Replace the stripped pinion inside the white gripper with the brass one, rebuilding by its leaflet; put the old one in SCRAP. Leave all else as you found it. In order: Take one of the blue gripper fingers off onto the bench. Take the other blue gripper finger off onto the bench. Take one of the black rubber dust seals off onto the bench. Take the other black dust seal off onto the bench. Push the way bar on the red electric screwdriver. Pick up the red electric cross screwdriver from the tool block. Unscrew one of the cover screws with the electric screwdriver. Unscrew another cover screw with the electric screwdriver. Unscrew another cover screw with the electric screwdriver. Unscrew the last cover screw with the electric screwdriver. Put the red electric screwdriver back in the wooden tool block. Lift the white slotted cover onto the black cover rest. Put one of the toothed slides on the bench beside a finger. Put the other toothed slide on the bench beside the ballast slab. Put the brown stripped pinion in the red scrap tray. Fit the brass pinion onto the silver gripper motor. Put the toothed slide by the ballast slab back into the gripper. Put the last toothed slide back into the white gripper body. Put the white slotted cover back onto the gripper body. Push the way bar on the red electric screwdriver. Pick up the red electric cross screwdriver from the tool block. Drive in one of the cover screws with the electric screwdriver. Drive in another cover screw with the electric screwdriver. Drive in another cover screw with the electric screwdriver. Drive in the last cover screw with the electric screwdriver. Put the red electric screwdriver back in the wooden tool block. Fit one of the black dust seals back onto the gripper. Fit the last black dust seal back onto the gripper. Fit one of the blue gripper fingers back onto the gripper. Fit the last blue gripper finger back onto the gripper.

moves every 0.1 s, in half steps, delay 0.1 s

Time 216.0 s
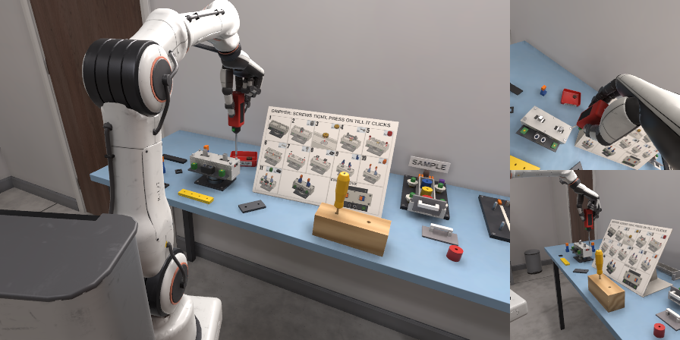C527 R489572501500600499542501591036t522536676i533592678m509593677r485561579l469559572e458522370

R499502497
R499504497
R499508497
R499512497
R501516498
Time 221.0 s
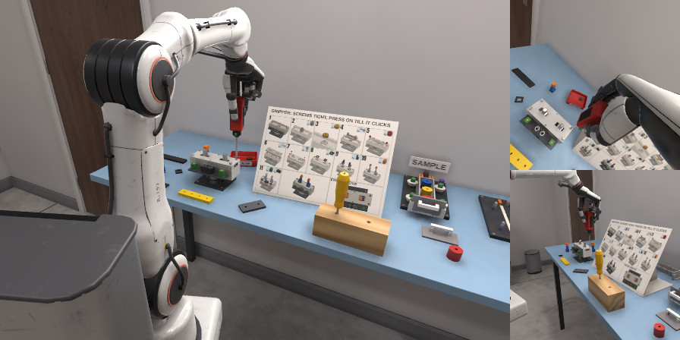C527 R489575501501600499519500598036t522536676i534592678m509593677r485561579l469559572e459522369

R500496500502466501500
R500496500502466501500t503538487i497478493m499487495
R501492498502472501500
R501488498500482500500
R499482497499492502500t501538488
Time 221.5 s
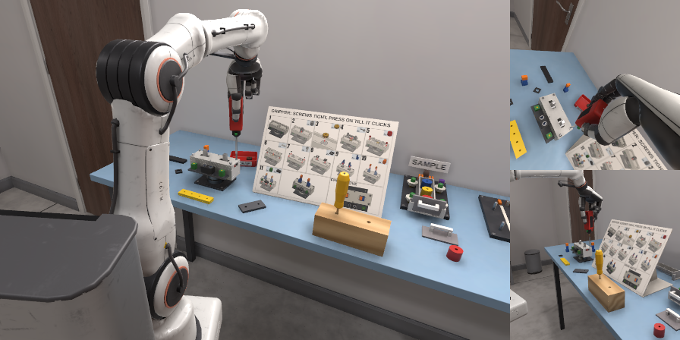C527 R489575502501600500485500599036t527536676i534593678m508592677r485561579l469559572e462522374

R500482496
R502486497
hold
hold
R498494496500512500500t501538487m500486494
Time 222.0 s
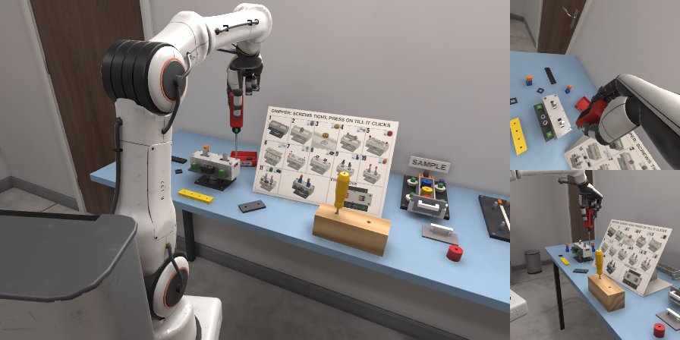C527 R489572501500600500483501599036t526536677i534593678m508592677r485561579l469559572e462523375

R495490492500522500500
R490488486502528501500
R490490486502534501500t501537488i497478493
R489492484500536500500
R489494484498536499500
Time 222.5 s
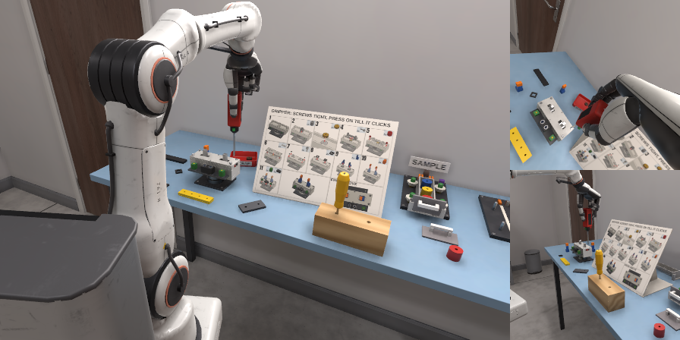C527 R487571500499600500504500600036t525536677i534593678m509592677r485561579l469559572e459522369

R489494484498536499500
R488496485498534499500t501537488
R490498486501530498500
R493500488501526498500
hold
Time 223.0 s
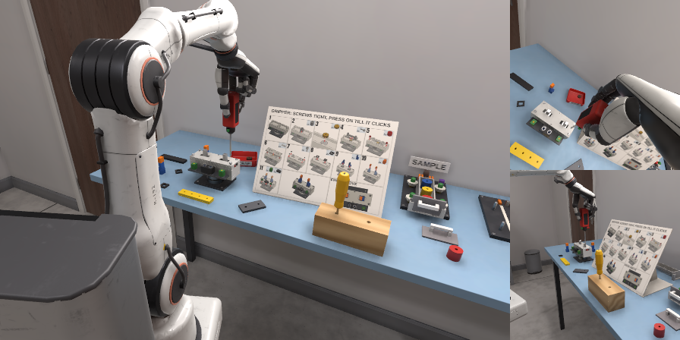C527 R485571496500600500539500592036t523536677i534593678m509593678r485561579l469559572e456521362

R498498499498504499500
hold
R499498497
R500498496500498500500
R501500484497496501500t501537488i497479493
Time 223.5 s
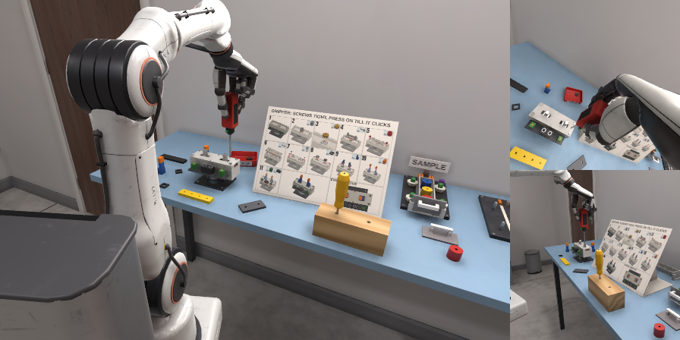C527 R484571495500600500543500590036t523536676i534593678m509593678r485561579l469559572e457521363

R501502472497494501500
R502502478
R502502489
R501506498
R500504500
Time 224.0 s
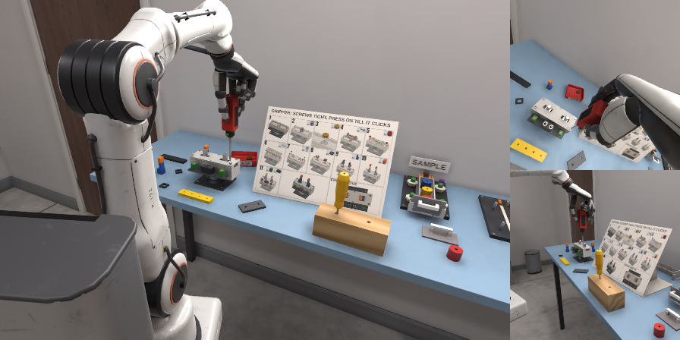C527 R484572491500600499540501591036t521536676i534593678m509594678r485561579l469559572e456521359

R500504500
R499508497
R499514497
R501522498
R500522500
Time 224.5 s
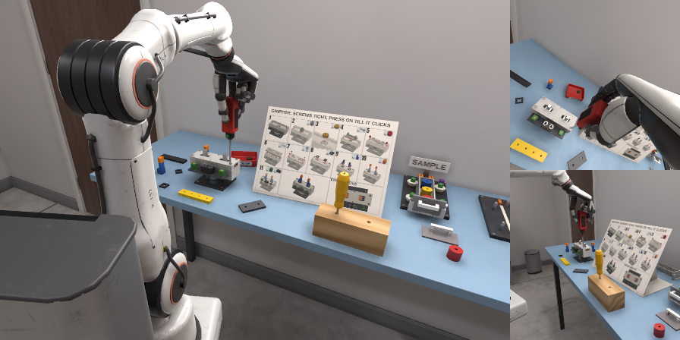C527 R484574491500600499540501591036t521536676i534593678m509594678r485561579l469559572e456521359

Rt504537488i498481494m499483493
hold
hold
hold
hold
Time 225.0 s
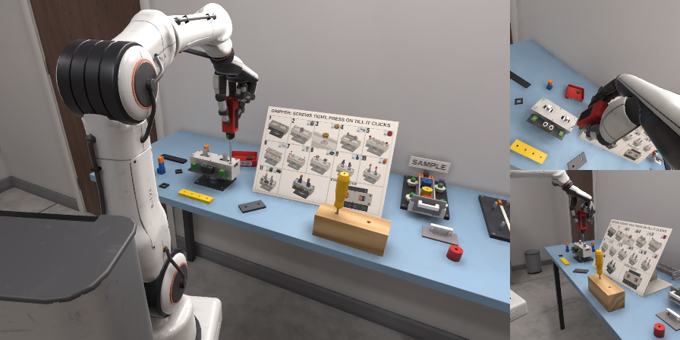C527 R484574492500600500540500591036t520536676i534592678m509594677r485561579l469559572e456521359

hold
hold
hold
hold
hold
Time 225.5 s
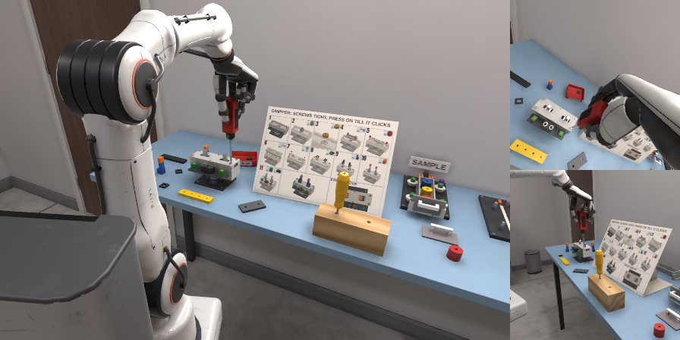C527 R484574492500600500540500592036t520536676i534592678m509594677r485561579l469559572e456521359

R501518498
hold
hold
hold
hold
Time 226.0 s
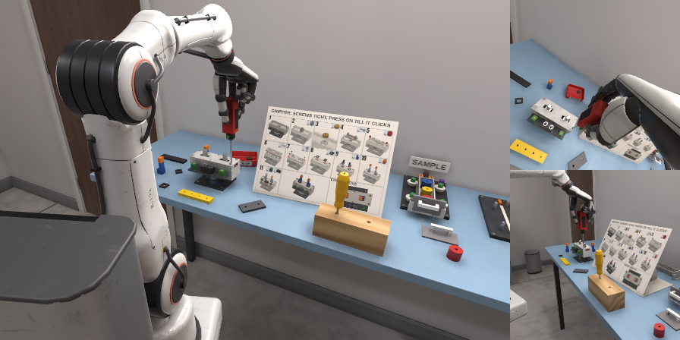C527 R484575491500600500540500591036t520536676i534592678m509594677r485561579l469559572e456521359

hold
hold
hold
hold
R500516500
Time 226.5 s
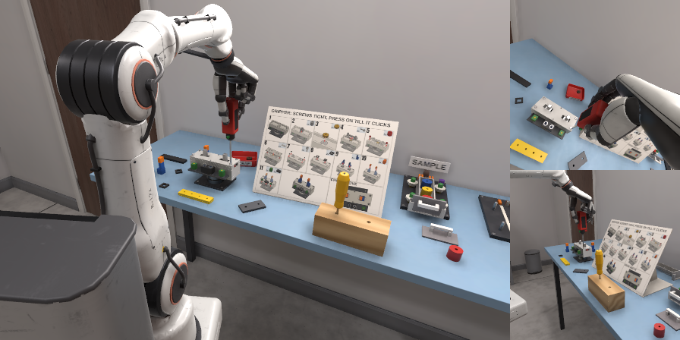C527 R484575491500600499540500591036t520536676i534592678m509594677r485561579l469559572e456521359

hold
hold
hold
R501516498
hold
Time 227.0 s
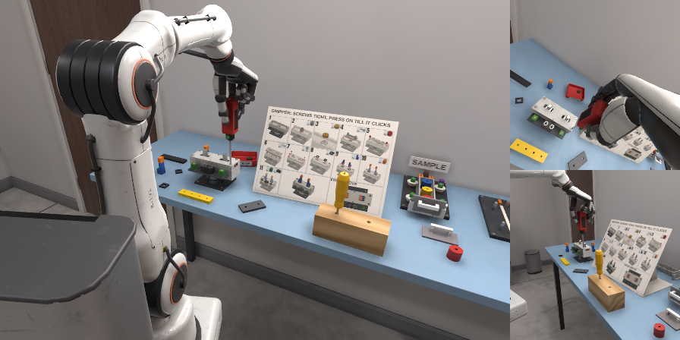C527 R484575491500600499540501591036t520536676i534592678m509594677r485561579l469559572e456521359

hold
hold
hold
hold
Rt506538487i497481494m499484494
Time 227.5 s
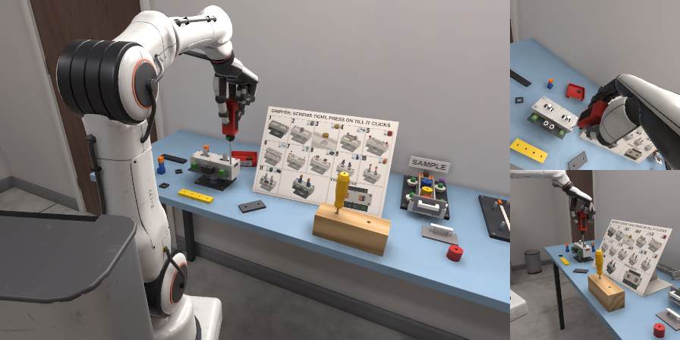C527 R484576491500600499540501592036t520536676i534592678m509594677r485561579l469559572e456521359

hold
hold
hold
hold
Rt511538488m499482494
